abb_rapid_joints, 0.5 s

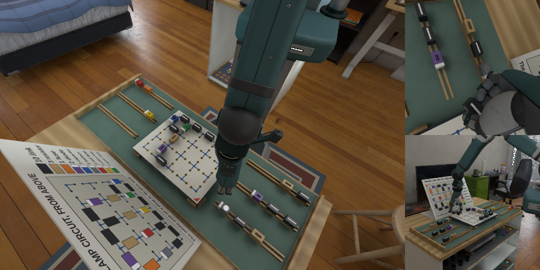R joints -6 49 97 34 -9, 530 55 105, -58 -15 -80, 77 19 -60, 11, tips 18 51 119, 23 77 99, 5 78 105. Torso joints 716. Base. Camera 785 68 599, -53 -20 -83, -43 90 5
MoveAbsJ [-5.5,49.0,97.2,34.0,-8.5], vmax, fine, tool0;
g_MoveTo 11.2;
Set_thumb [18.2,51.4,119.3];
Set_index [22.7,76.9,99.0];
Set_middle [5.2,78.1,104.7];
Set_torso [716.2];
Set_base [0.0,0.0,0.0];

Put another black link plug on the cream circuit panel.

MoveAbsJ [-1.2,49.6,95.7,34.8,-32.0], vmax, fine, tool0;
g_MoveTo 0.0;
Set_thumb [19.5,60.1,114.4];
Set_index [22.7,75.2,98.9];
Set_middle [5.1,76.4,105.1];
Set_base [0.1,0.0,0.0];
